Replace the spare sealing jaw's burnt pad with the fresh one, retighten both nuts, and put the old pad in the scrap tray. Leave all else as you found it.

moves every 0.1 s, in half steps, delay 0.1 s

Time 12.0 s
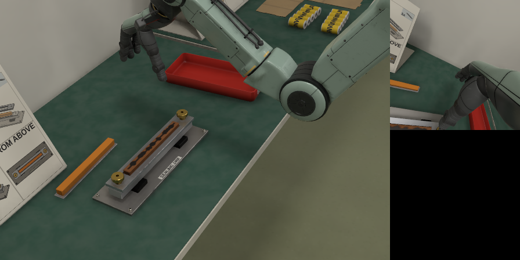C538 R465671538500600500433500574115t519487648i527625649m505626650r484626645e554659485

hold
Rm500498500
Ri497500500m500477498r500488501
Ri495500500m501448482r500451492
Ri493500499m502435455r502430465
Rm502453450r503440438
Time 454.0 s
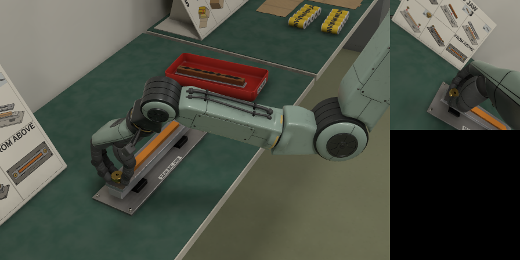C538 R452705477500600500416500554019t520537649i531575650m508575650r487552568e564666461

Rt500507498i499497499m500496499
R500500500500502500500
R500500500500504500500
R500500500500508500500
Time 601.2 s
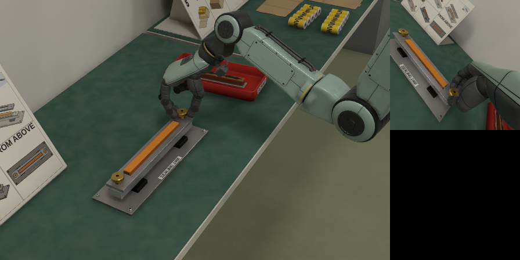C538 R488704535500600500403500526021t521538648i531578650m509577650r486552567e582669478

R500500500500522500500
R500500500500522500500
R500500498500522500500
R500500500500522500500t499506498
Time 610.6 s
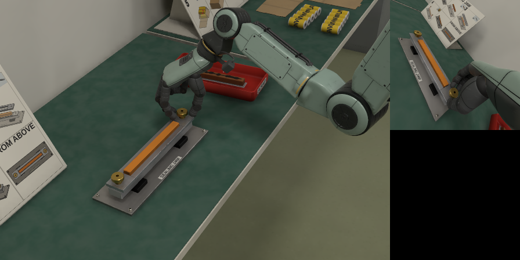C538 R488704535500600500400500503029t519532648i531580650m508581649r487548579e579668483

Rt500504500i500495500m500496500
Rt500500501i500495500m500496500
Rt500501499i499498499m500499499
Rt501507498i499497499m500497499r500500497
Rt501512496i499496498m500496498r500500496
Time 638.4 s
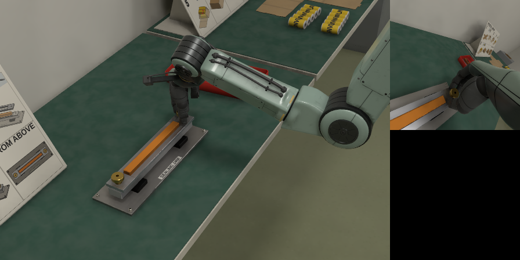C538 R487705535500600500489500599029t519532648i531579650m508580649r486551568e572668473

Rr500499506
R500498500500496500500r500499506
R500498500500490500500r500499506
R500500500500480500500i500501500r500499504
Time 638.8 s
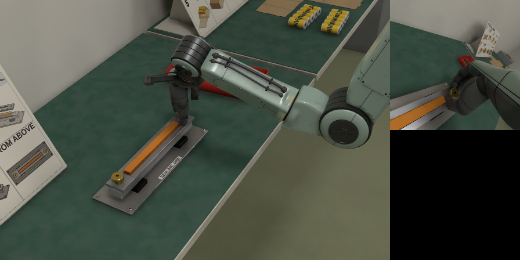C538 R487705535500600500487500599035t519529648i531583650m508583649r486549576e573668473

R500500500500472500500
R502498500500462500500t500499500m500501500
R502498500500454500500
R502500500500448500500
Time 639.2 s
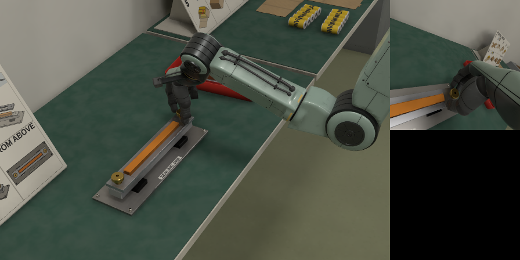C538 R487705535501600500463500593036t519529648i531584650m508584649r486548579e578669472

R500500500500448502500
R500500500500448502500
R500498500500448500500
R502498502500448500500
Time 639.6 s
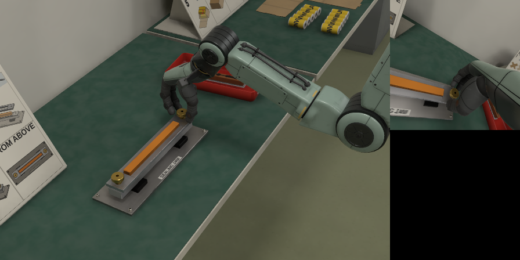C538 R487705535501600501429500571037t519528648i531584650m508584649r486548579e582670473

R500500502498448502500
R500500500498446502500t500501500
R500500500500446500500t501505500i499498500m500498500r500500499
R500500502500452500500t500499500i500501500m500501500r500500501
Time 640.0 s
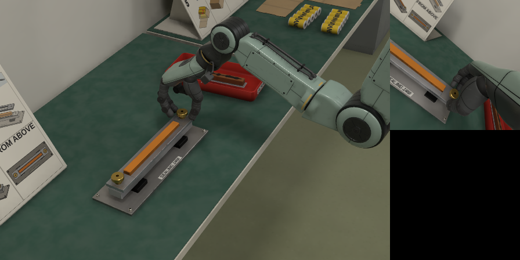C538 R487705535500600501407500536037t519528648i531584650m508584649r486548579e582670477

R500500502498460500500t500503500i500499500m500498500r500500499
R502500502498468500500t500498500m501500500r500500501
R502500500500476500500i500499500
R502500500500486500500
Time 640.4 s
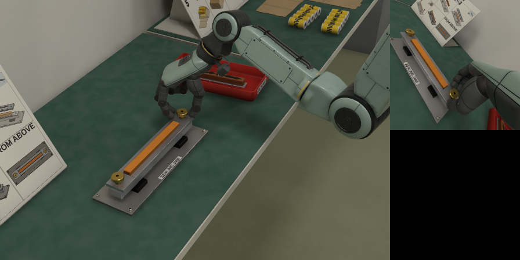C538 R487705535500600501400500508034t520530648i531583650m508583649r486548579e579668482

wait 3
Rt500499500i500501500
Rt500503500i500499500m499499500r500500499
Rt500500501i500500501r501500500
Rt500503500i500496500m500496500r500500501
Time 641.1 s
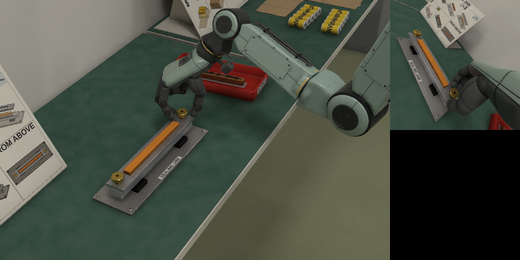C538 R487705535500600500400500504034t520530648i531583650m508583649r487548579e579668482

Rt500506500i500493500m500493500r500500501
Rt500509500i500494500m500490500
Rt500509500i500495500m500496500
Rt500498500i500495500
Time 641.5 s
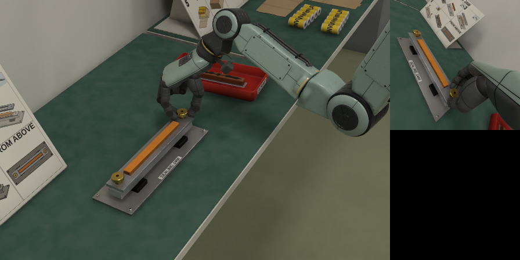C538 R487705535500600500400500504022t520535649i531576650m508576650r487548580e579668482

Rt500502499i500499499m500499499r500500499
Rt500506498i499497499m500496499r500500497
Rt501509498m500495499r500500496
R500500500t501508498m500496499
Ri500497499r500500496
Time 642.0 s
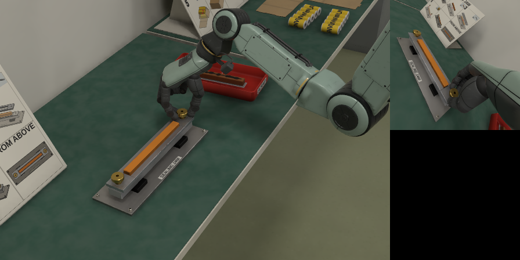C538 R487705535500600500400500504020t520536648i531575650m508575650r487549577e579668482

R500500500500504500500m500496498
R500502500500510500500r500500497
R500500500500514500500r500501497
R500500500500518500500
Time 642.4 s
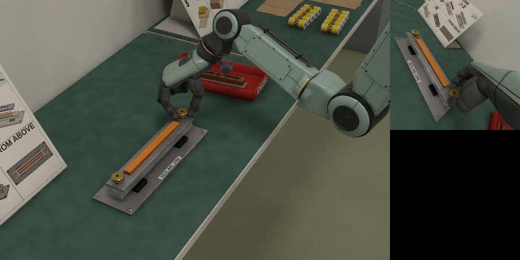C538 R487705535500600500400500509020t520536648i531575650m508575649r487549573e580668481

R500502500500522500500r500501497
R500502500500526500500
R498500500500530500500r500501497
R498500500500530500500
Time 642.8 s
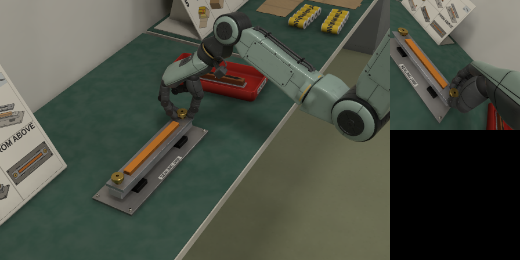C538 R487705535500600500404500527020t520536648i531575650m509575649r487550570e581669478

R498500498500530500500t501510498m499495499r500501498
R498500498500530500500t501511497i499496499r500501499
R498500500502530500500
R498500500502528500500t502511497m500495498
